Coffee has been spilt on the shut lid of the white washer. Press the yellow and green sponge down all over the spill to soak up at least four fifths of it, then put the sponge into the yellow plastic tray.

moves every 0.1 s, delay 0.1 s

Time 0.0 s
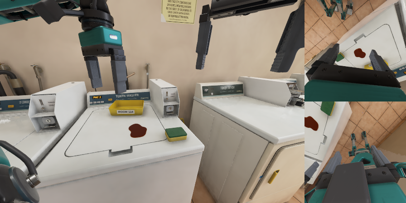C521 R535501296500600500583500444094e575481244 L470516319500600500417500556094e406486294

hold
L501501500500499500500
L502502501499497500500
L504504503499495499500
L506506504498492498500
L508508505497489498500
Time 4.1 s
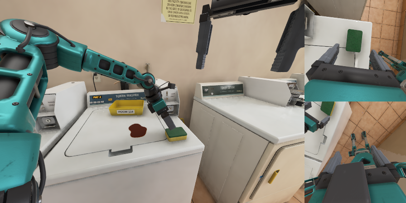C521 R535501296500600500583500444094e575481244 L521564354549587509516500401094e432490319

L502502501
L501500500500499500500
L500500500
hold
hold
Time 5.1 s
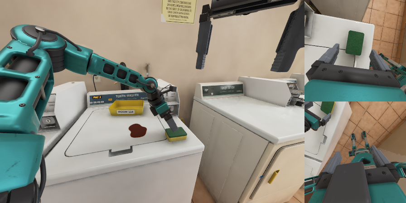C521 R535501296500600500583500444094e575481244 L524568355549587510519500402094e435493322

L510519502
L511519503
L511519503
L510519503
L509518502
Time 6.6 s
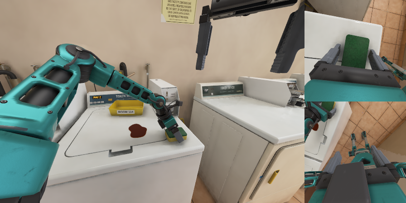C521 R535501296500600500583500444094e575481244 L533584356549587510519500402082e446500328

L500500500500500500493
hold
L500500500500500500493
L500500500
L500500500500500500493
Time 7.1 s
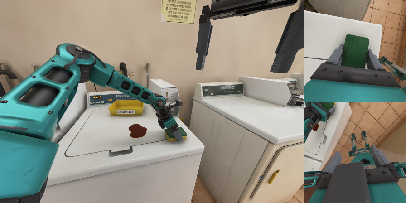C521 R535501296500600500583500444094e575481244 L533584356549587510519500402068e446500328

hold
L500500500500500500493
L500499500
L500496500500500500493
L500493500
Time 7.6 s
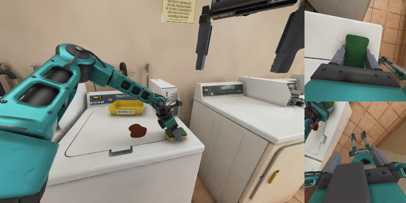C521 R535501296500600500583500444094e575481244 L533584356549587510519500402051e446499328

L498489500500500500493
L494486501
L487485501500500499493
L481486501
L473490502500500500493
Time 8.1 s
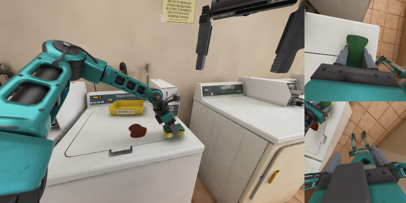C521 R535501296500600500583500444094e575481244 L526576357550586510519500402038e438498326

L466493504
L460495504500500501493
L457497504
L456499505500500500493
L457502505e460524486
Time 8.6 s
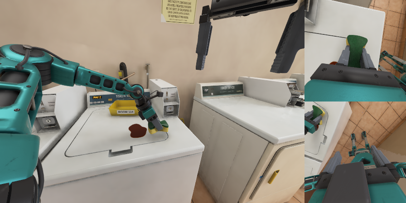C521 R535501296500600500583500444094e575481244 L505574359550586510520500402031e417503320

L459504505500500500493
L463506504
L470508503500500501493
L476510503
L484512502
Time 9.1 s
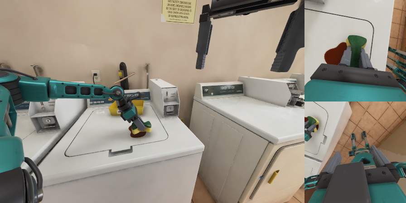C521 R535501296500600500583500444094e575481244 L486578362550586510519500402026e401516313

L491512501
L496511501500500500493
L499510500500500500504
L500509500500500500504
L500508500
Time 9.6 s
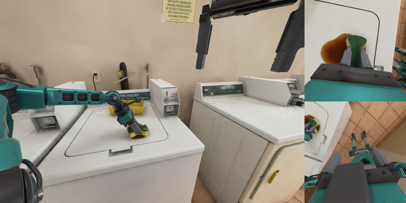C521 R535501295500600500583500444094e575481244 L484583362550586510519501402025e400520312

L500508500
L500508500499500501500
hold
hold
hold
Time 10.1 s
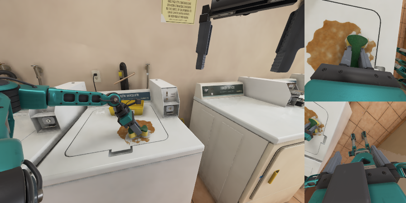C521 R535501296500600500583500444094e575481244 L484584362550586510519500402025e400519313

hold
hold
hold
hold
hold
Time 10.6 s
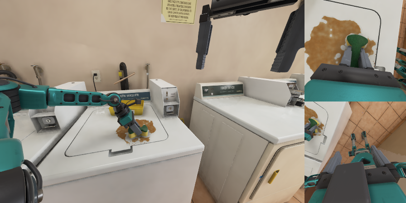C521 R535501296500600500583500444094e575481244 L484584362550586510519500402025e401519313

hold
hold
hold
hold
hold
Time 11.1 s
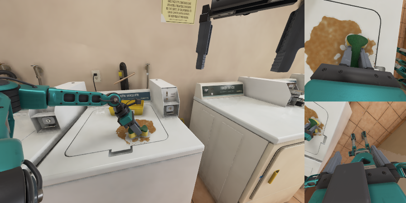C521 R535501296500600500583500444094e575481244 L484584362550586510519500402025e401519313

L500503499500500500528
L500501499
hold
hold
hold
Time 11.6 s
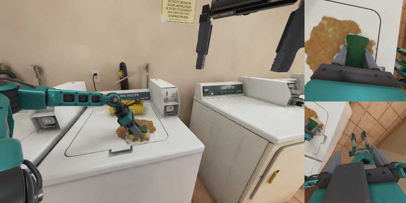C521 R535501296500600500583500444094e575481244 L484584362550586510519500402054e400520313

hold
hold
hold
hold
hold
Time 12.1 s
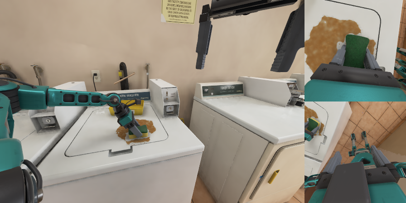C521 R535501296500600500583500444094e575481244 L484584362550586510519500402055e400520313

hold
hold
L500497500
L499494500
L497492499
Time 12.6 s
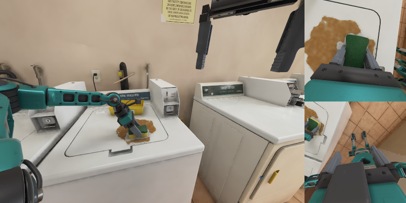C521 R535501296500600500583500444094e575481244 L484582362549586510519500402055e400520312

L494491499
L487491498
L480494496
L476498494e488577486
Re500500500 L474501494
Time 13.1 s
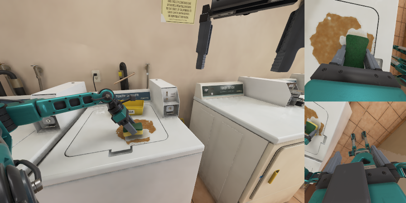C521 R534501296500600500583500444094e574481244 L476579360550586510519501402055e394542307

L471503495e499548483
L475503496
L481508497
L489509499499500501500
L495507500
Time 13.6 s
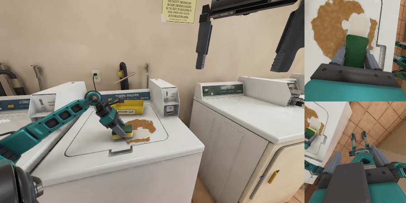C521 R535501296500600500583500444094e575481244 L465582358550586510519500402055e393559299

L498506500
L500505500
L500504500
L500503500
hold
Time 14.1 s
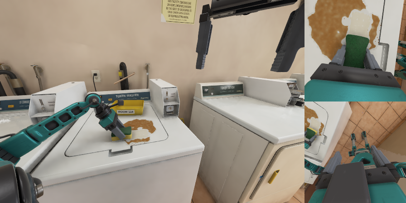C521 R535501295500600500583500444094e575481244 L464584358549586510519500402055e393560299

hold
hold
hold
hold
hold
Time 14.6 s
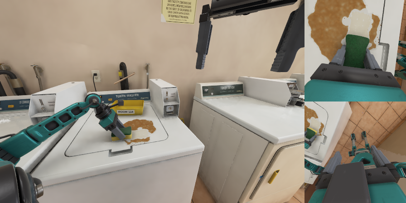C521 R535501296500600500583500444094e575481244 L464584358549586510519500402055e393560299

hold
L500497500
L501493500
L503490499
L507490497
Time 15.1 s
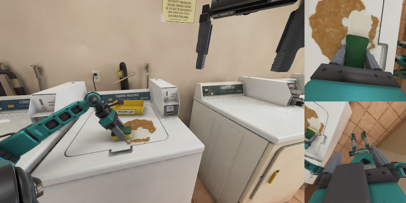C521 R535501296500600500583500444094e575481244 L465582358549586509519500402055e393559300

L515492494
L523494491
L529496488
L533499486
L531501487
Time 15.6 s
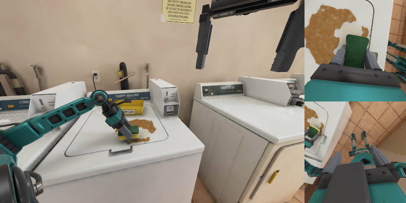C521 R535501296500600500583500444094e575481244 L478579352549587510519500402055e394549305

L526503489
L518506493
L510508497
L504508499
L501507500
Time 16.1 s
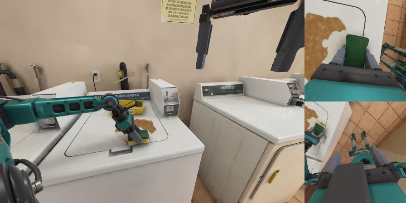C521 R535501296500600500583500444094e575481244 L486583349549587510519500402055e395530309

L500505501
L500503501
L500502501
hold
hold
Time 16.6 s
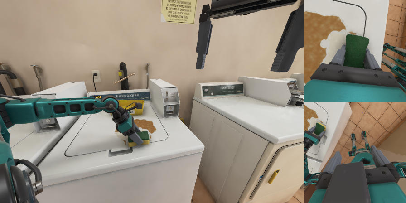C521 R535501296500600500583500444094e575481244 L486584349549586510519500402055e395530309

hold
hold
L500500500
L500497500
L500494500
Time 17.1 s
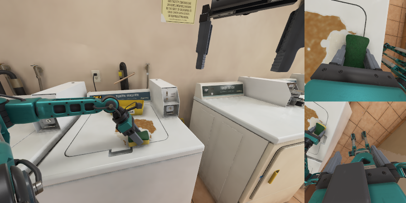C521 R535501296500600500583500444094e575481244 L486584349549587510519500402055e395530309

L501491502
L503490506
L508492514
L513494522
L517497529
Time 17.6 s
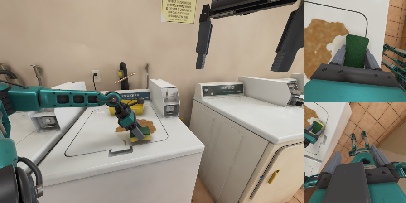C521 R535501296500600500583500444094e575481244 L490579355549587509519500402055e401516313

L519500533
L518503531
L516504526
L510506517
L504508509
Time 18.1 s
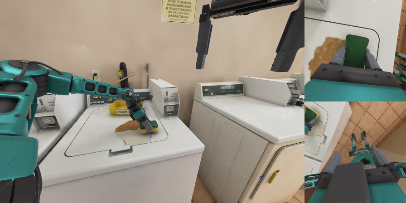C521 R535501296500600500583500444094e575481244 L499581369549587509519499402055e417509322

L501507504
L501505502
L500504500
L500503500
hold
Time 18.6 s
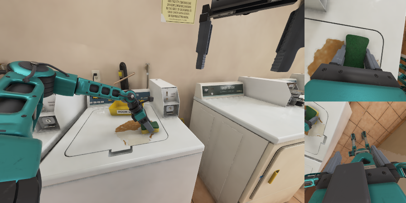C521 R535501295500600500583500444094e575481244 L499584371549586510519500402055e418510323

hold
hold
hold
L500501500
hold
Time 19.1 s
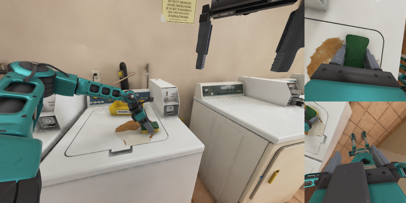C521 R535501296500600500583500444094e575481244 L499584371549586510519500402055e418510323

hold
hold
hold
hold
hold
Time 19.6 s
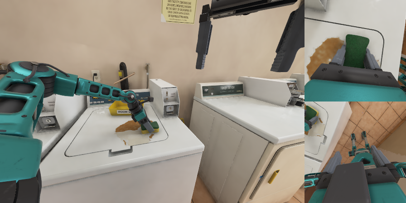C521 R535501296500600500583500444094e575481244 L499584371549586510519500402055e418510323

hold
L500498500
L500494500
L499491502
L499490504
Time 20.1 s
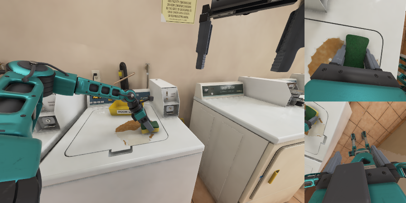C521 R535501295500600500583500444094e575481244 L499582371549587509519500402055e418509323

L499492510
L497494517
L495498522
L495501523
L495503522
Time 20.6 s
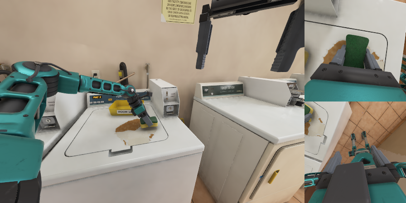C521 R535501296500600500583500444094e575481244 L497580381549587509519500402055e421511325

L495505519
L497506512
L498507505
L499506502
L500506501
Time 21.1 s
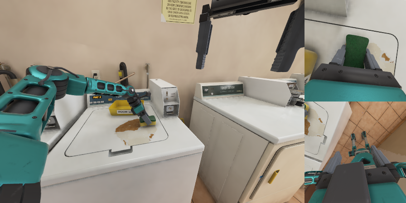C521 R535501295500600500583500444094e575481244 L496583386549587509519500402055e423513327

L500505500
L500503500
hold
hold
hold
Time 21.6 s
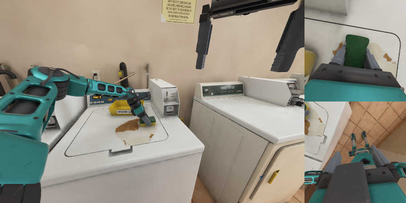C521 R535501296500600500583500444094e575481244 L496584386549586510519500402055e423514328

hold
hold
hold
L500498500
L499494500
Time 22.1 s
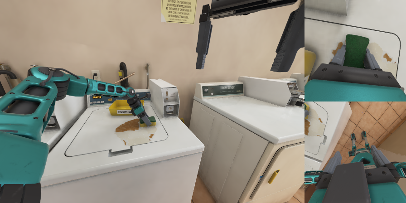C521 R535501296500600500583500444094e575481244 L496584386549587509519500402055e423513328

L498491501
L497490503
L494492507
L490494510
L485498511
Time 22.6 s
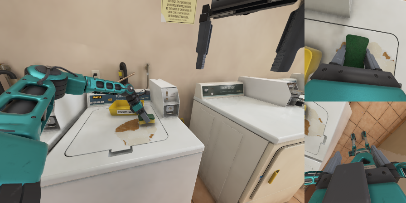C521 R535501296500600500583500444094e575481244 L492579389549586510519500402055e423513327

L484500512
L485502512
L487504510
L491507506
L496507504e502500501
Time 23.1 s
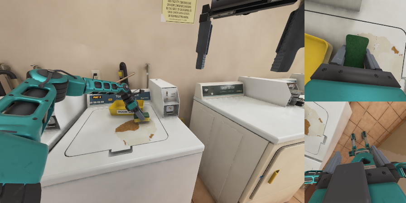C521 R535501296500600500583500444094e575481244 L485581394549586509519500402055e422516328

L499507502
L499506501
L499505500
L500503500
L500502500
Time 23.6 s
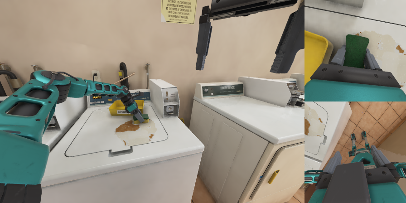C521 R535502295500600500583500444094e575481244 L485584395549586510519500402055e423516328

hold
hold
hold
hold
hold
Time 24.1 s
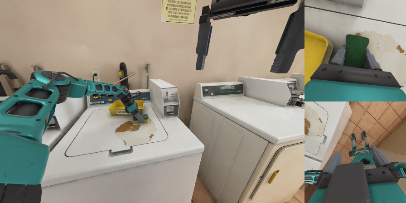C521 R535502296500600500583500444094e575481244 L485585395549586510519500402055e423516328

hold
L500498500
L499494500
L497491499
L494490498
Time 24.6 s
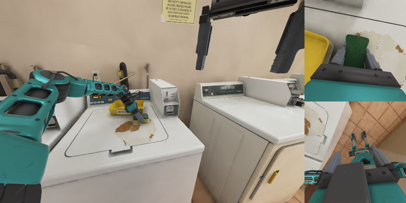C521 R535502296500600500583500444094e575481244 L484582395549586510519500402055e422516328

L486492494
L478494491
L471497488
L468499486
L470503487
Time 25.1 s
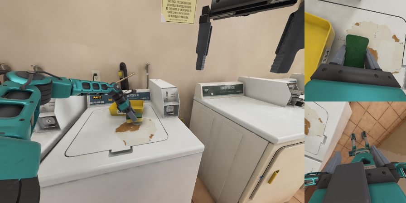C521 R535502296500600500583500444094e575481244 L471580390549586510519500402055e410517321

L475505489
L484507493
L492508496
L497508498
L499506499
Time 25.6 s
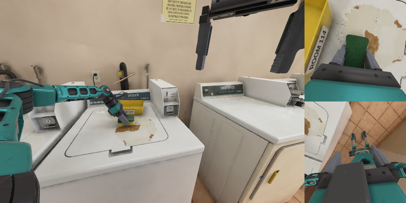C521 R535502296500600500583500444094e575481244 L463584386549586510519500402055e403522316

L500504499
L501503500
hold
hold
hold
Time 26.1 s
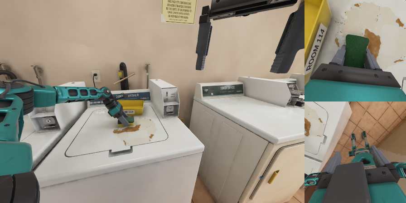C521 R535502296500600500583500444094e575481244 L463585386549586510519500402055e404522317

L500501500
hold
hold
L500498500
L500494500
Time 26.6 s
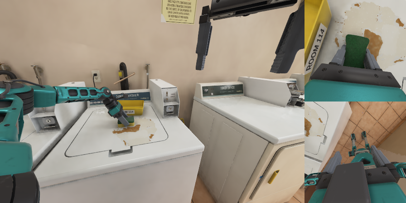C521 R535502296500600500583500444094e575481244 L463584386549586510519500402055e403522317

L499491498
L499490496
L498492491
L497495486
L496498481
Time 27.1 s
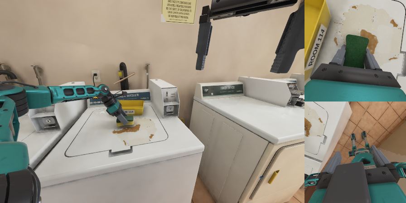C521 R535502296500600500583500444094e575481244 L462580382549586510519500402055e399525313

L496500479
L497501481
L497503485500500500500
L498505490
L499507494
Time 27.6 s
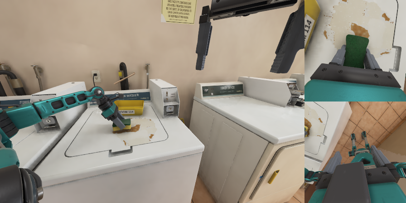C521 R535502296500600500583500444094e575481244 L460581373549586510520500402055e393540306

L499507497
L500507498
L500505499
L500504500
hold
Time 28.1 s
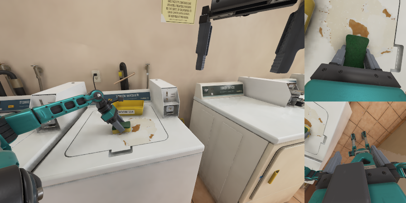C521 R535502295500600500583500444094e575481244 L460584372549586510519500402055e393542305

hold
hold
hold
hold
hold
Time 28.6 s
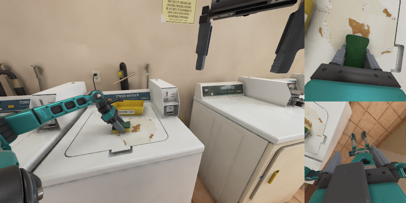C521 R535502296500600500583500444094e575481244 L460585372549586510519500402055e393542305

hold
L500497500
L500493500
L503491499
L508490497
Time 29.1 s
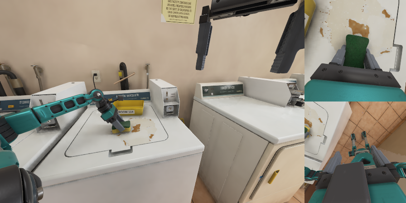C521 R535502296500600500583500444094e575481244 L461582372549586510519500402055e393542306

L519492493
L530494489
L541495484
L548497480
L551499479e520459517
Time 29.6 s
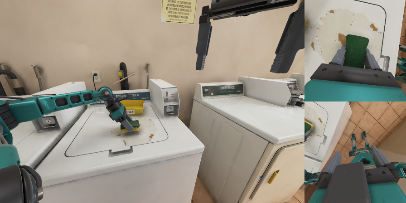C521 R535502295500600500583500444094e575481244 L482579363549587510520500402055e397527311

L550501480
L544503483
L535504486
L523507491
L512508495
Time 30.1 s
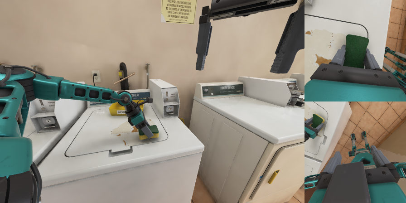C521 R535502295500600500583500444094e575481244 L500581356549587510519500402055e410511319

L505507498
L501506500
L499505501
L499504501
hold
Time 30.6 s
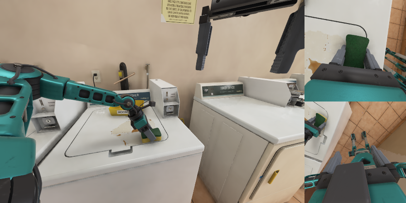C521 R535502295500600500583500444094e575481244 L501584355549586510519500402055e412511320

hold
hold
hold
hold
hold
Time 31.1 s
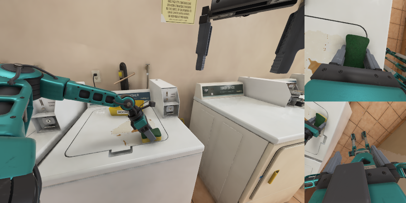C521 R535502296500600500583500444094e575481244 L501585355549586510519500402055e412511320

L500497500
L499494501
L498491502
L496490504
L491492510
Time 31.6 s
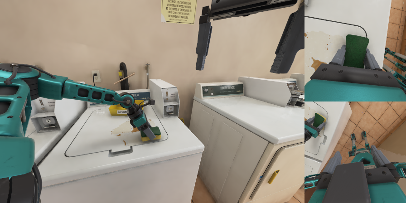C521 R535502295500600500583500444094e575481244 L500581356549586510519500402055e410511319

L484495516
L478497521
L475498525
L474500527
L474503526
